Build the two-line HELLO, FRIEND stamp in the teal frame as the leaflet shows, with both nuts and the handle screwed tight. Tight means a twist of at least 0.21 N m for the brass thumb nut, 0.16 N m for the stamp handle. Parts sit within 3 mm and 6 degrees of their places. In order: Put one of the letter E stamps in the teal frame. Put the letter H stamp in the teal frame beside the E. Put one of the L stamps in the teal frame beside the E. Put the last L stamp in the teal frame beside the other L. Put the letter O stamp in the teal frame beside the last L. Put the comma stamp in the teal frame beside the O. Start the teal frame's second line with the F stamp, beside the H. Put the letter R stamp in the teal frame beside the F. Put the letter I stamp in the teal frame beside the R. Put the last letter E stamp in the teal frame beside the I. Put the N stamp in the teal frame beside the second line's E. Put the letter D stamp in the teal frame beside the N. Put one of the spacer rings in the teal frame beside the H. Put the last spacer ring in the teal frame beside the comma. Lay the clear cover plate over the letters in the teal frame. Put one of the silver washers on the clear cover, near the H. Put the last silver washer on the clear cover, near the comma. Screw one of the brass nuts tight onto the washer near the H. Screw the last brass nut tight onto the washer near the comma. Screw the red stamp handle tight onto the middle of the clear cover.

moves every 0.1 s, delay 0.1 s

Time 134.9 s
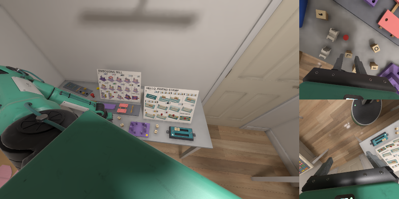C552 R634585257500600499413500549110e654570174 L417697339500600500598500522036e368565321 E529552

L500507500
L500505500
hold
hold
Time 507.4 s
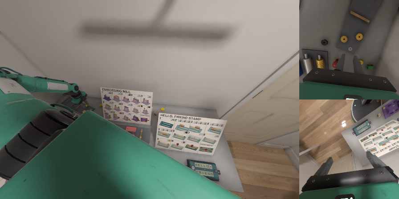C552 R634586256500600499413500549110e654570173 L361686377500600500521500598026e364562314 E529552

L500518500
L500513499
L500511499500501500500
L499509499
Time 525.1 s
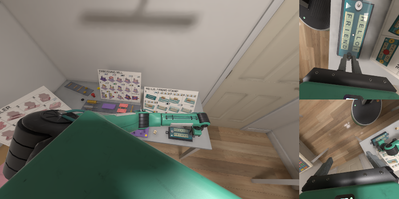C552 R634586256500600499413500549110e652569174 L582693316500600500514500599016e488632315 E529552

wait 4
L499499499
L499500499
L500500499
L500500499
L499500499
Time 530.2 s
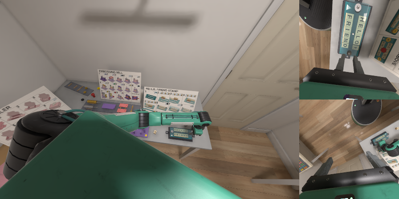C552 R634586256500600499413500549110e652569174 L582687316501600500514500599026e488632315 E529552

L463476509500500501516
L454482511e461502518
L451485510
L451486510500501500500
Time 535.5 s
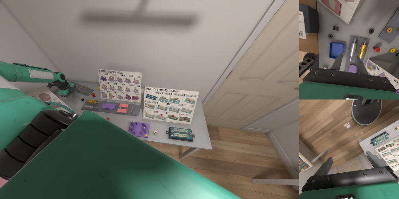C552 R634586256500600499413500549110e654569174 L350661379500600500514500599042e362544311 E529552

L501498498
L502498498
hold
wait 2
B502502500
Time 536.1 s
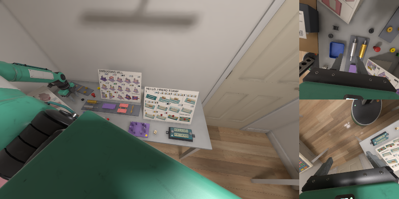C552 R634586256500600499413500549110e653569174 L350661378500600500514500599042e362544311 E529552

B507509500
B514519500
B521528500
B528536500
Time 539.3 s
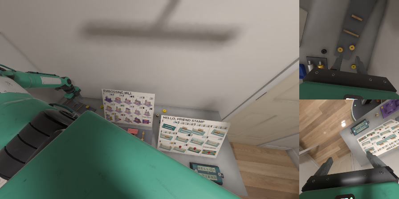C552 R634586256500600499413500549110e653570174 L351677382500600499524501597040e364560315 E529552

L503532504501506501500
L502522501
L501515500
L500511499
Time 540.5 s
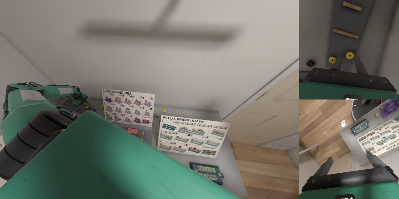C552 R634586256500600499413500549110e653569173 L352699384500600500532500595040e369582318 E529552

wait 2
L500500499500500500496
L500501500
L501503500
L501505501
L502506500
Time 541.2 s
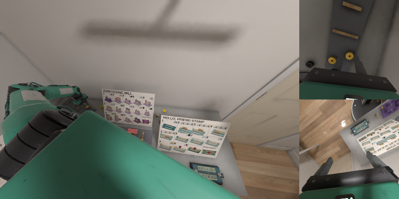C552 R634586256500600499413500549110e653569173 L351700385500600500532500595036e370583318 E529552

L502506500
L501505499
L501505499501500500500
L500503498
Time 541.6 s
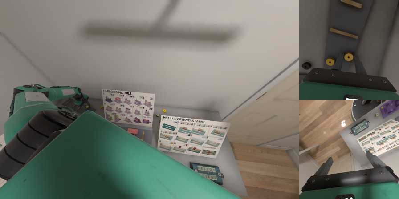C552 R634586256500600499413500549110e653569173 L352702385500600500532500595036e371586318 E529552

L500502498
hold
hold
hold
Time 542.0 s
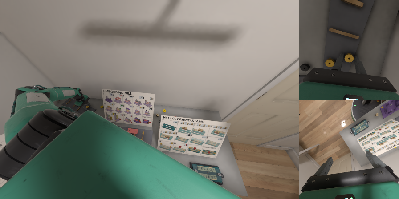C552 R634586256500600499413500549110e653569173 L352704385500600500532500595036e372587318 E529552

hold
hold
hold
L499499499500500500464
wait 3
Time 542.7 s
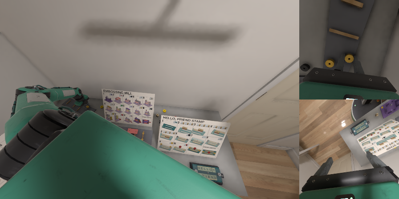C552 R634586256500600499413500549110e653569173 L352704385500600500532500595026e372588318 E529552

hold
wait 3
L500490498
L500480498
L500469498
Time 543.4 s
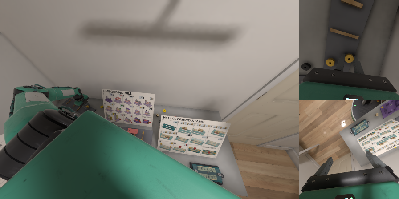C552 R634586256500600499413500549110e653569173 L352702385500600500532500595026e371586318 E529552

L500462497500500500500
L500454494500499500500
L500450490500498500500
L501449488499497500500
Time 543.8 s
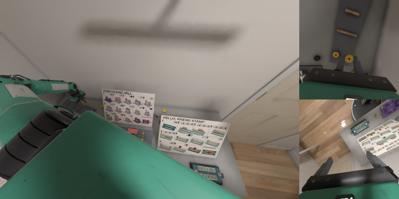C552 R634586256500600499413501549110e654569173 L352685384499600501531499595026e366571316 E529552

L503451487499497499500
L503457488499497499500
L503464489500497499500
L502474492e498477492
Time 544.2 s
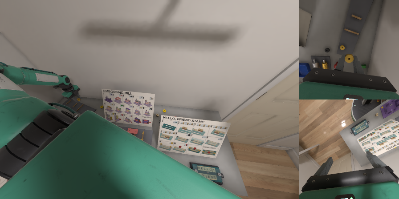C552 R634586256500600499413500549110e653570174 L352666379499600500527500596026e363549313 E529552

L501481494500499500500
L501490496
hold
hold
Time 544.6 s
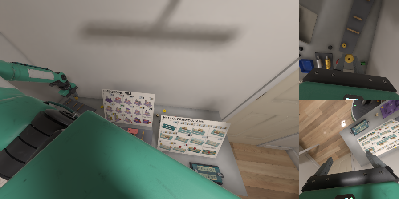C552 R634586256500600499413500549110e653569173 L353660377500600500526500597026e362541310 E529552

hold
hold
hold
B498498500
B493491500
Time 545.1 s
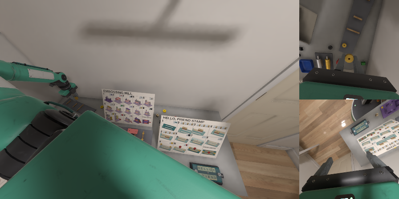C552 R634586256500600499413500549110e653569173 L353660377500600500526500597026e362541310 E529552

B486482500
B478473500
B471464501
B466457501
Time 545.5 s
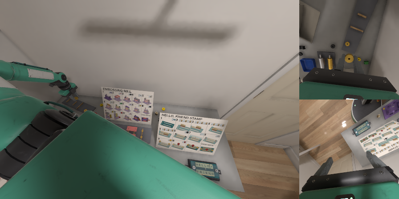C552 R635586255500600499413501549110e654569170 L354661376500600500526500597026e363541308 E529552

B462452501
B460450500
B459448500
B459449501
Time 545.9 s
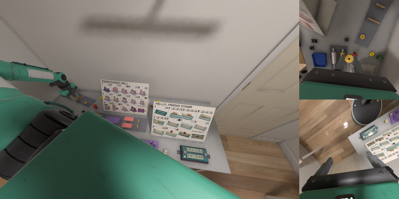C552 R634586256500600499413500549110e653569173 L353660377500600500526500597026e362541310 E529552

B461452501
B465457500
B470463500
B477470501
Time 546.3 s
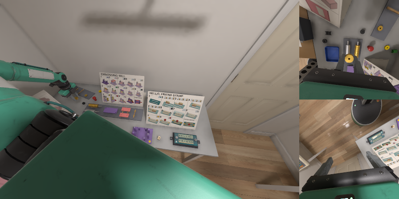C552 R634586257500600500413500549110e653570175 L353660378500600500526500597026e362542311 E529552

B484479501
B492489500
hold
hold
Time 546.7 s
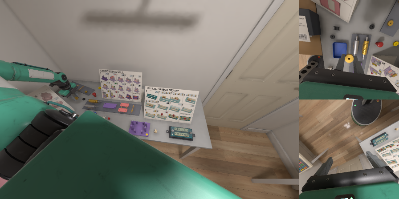C551 R634587257500600500413500549110e653570175 L353660378499600500526500597026e361542312 E529552

hold
hold
hold
hold
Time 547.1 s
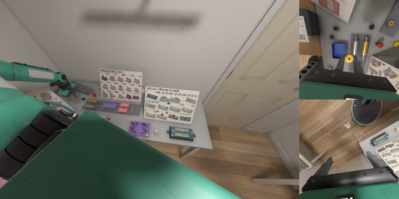C552 R634586256500600499413501549110e654569173 L353661377500600500526500597026e363542310 E529552

hold
hold
hold
hold
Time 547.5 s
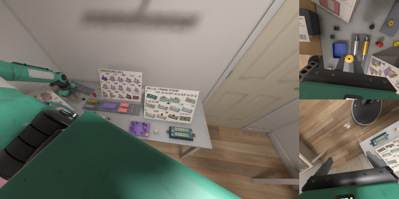C552 R634586256500600499413500549110e653570174 L353660377500600500526500597026e362542310 E529552

L509498496
L518498493
L528498491
L535498490500499500500
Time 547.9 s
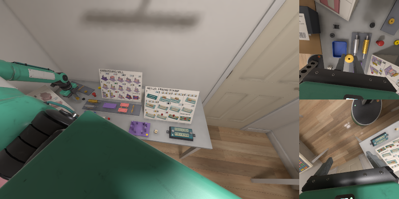C552 R634586256500600499413501549110e654569173 L358661376499600500526500597026e363539310 E529552

L542498487
L546497484
L548497485
L548498486500499499500
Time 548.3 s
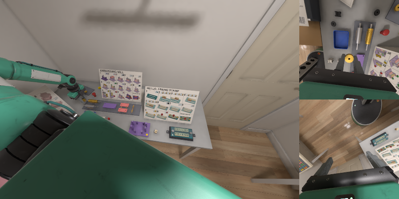C552 R634586256500600499413501549110e653570173 L373660371499600500525500597026e363536310 E529552

L548500486
L548499486
L547499486500499500500
L546499486
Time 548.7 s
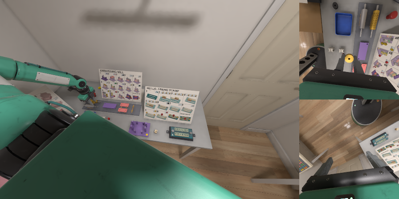C552 R634586256500600499413500549110e653569173 L394660366500600500524500597026e364536311 E529552

L547498485
L548497485
L549498485500499500500
L549499486
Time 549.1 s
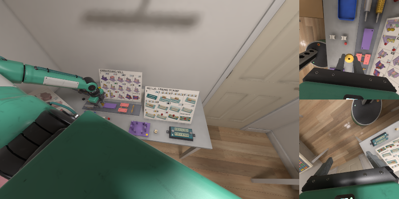C552 R634586256500600499413500549110e653569173 L414659360499600500523500597026e363542313 E529552

L548498486
L547497486500499499500
L547498486
L546499487
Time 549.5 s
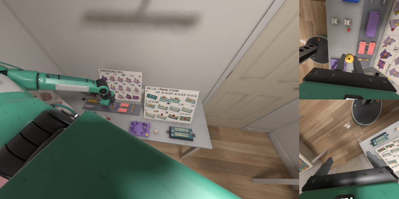C552 R634586256500600499413500549110e653569173 L434659354499600500522500598026e364557315 E529552

L546500486500499500500
L546500484
L547500483500499500500
L547501484500499500500
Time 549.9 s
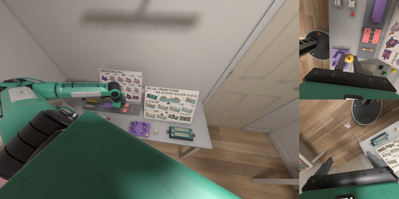C552 R634586256500600499413500549110e653569173 L454659348500600500520500598026e369580318 E529552

L547502485500499500500
L547502485500499500500
L547502485500499500500
L545503485500499500500
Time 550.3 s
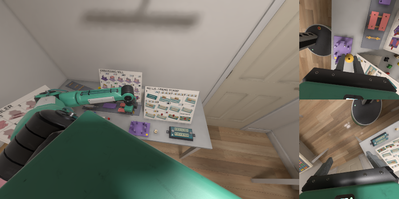C552 R634586256500600499413500549110e653569173 L474660342499600500519500598026e383602323 E529552

L543504485500498500500
L542503485
L543503484500499499500
L545503485500499499500
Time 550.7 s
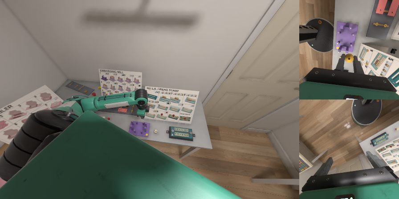C552 R634586256500600499413500549110e653569173 L493661335499600500517501599026e401617327 E529552

L546505486
L547507487500499500500
L548510488501499500500
L548511489
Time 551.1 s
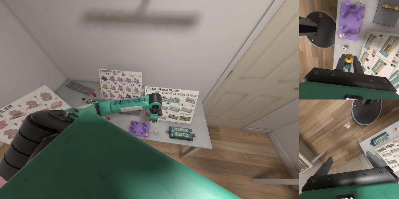C552 R634586256500600499413500549110e653569173 L513664330499600499515501599026e421627328 E529552

L547513490
L545515491
L543515493
L541514495
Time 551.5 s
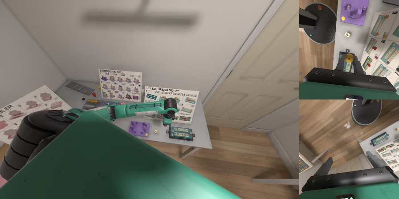C552 R634587256500600499413500549110e652569173 L533670325499600500515500599026e442633327 E529552

L533515496
L523516496
L511516496
L502515497
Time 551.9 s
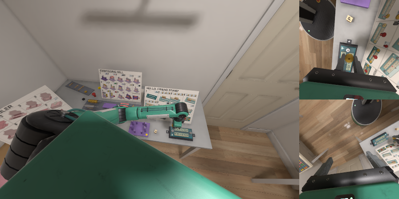C552 R634587256500600499413500549110e652569173 L548678323499600500515500599026e456635324 E529552

L498512499
L498510500
L498508500
L499507499
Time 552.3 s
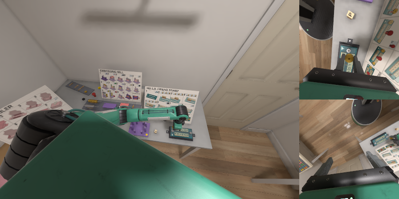C552 R634586256500600499413500549110e653569173 L549683323499600500515500599026e456636323 E529552

L499505499
L499503499
hold
hold
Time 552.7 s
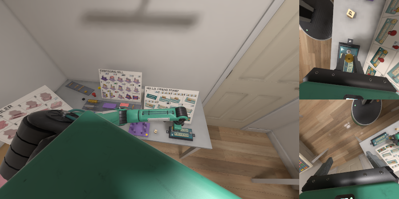C552 R634587256500600499413500549110e652569173 L549685323499600500515500599026e455637322 E529552

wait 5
L497500500
hold
L498499500
hold
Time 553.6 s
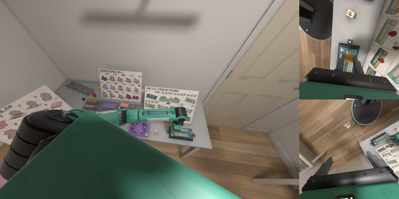C552 R634587256500600499413500549110e652569173 L548686323499600500515500599026e455637322 E529552

hold
L499501499
L499503499
L498506499
L498507499
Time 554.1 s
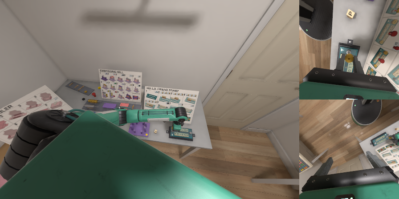C552 R634587256500600499413500549110e652569173 L548686323499600500515500599026e455637322 E529552

L498509499
L499509499
L499508499
L499507499
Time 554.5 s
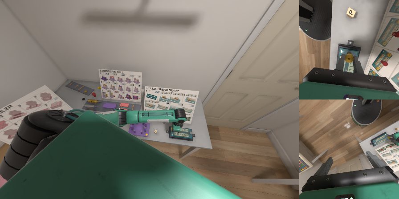C552 R634586256500600499413500549110e652569173 L548690322499600500515500599026e455638321 E529552

L499505499
L499502500
L499500500
hold
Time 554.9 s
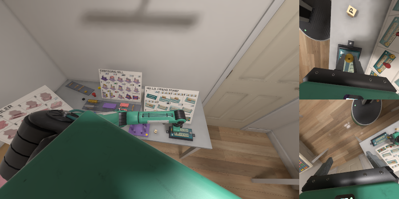C552 R634587256500600499413500549110e652569173 L548693322499600500515500599026e455638320 E529552

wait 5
L498501500
hold
L498501500
L499501499
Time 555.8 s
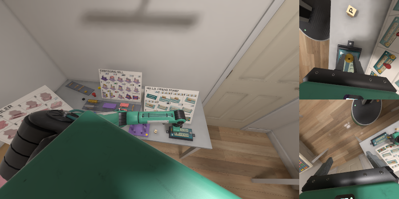C552 R634587256500600499413500549110e652569173 L548693322499600500515500599026e455638320 E529552

L498501499
hold
L498501500
hold
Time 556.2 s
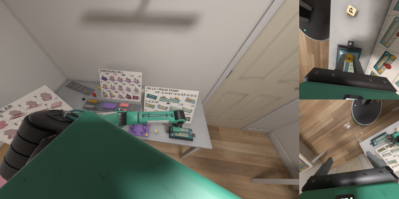C552 R634587256500600499413500549110e652569173 L548694322500600500515500599025e454638320 E529552

hold
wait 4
L498502500500503500500
L498502500500507500500
L498502500500513500500
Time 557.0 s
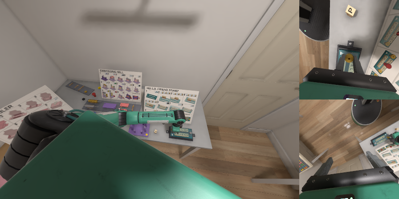C552 R634587256500600499413500549110e653569174 L548694323500600500518500598025e454638320 E529552

L498502500500517500500
L498502500500518500500
L498502500500518500500
L498502499500519500500
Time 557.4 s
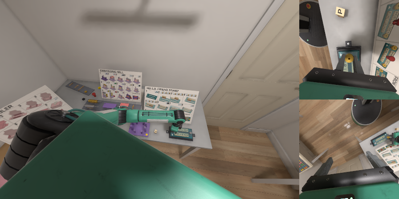C552 R634587256500600499413500549110e653569174 L548694323500600500540500592025e454636323 E529552

L499502499500519500500
L499502499500519500500
L499501499500518500500
L499501499500518500500
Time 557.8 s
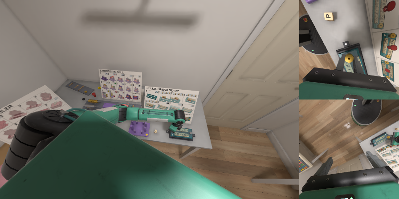C552 R634586256500600499413500549110e653569173 L548694323500600500563500577025e455633327 E529552

L499501499500519500500
L498502500500519500500
L498502500500519500500
L498502500500518500500
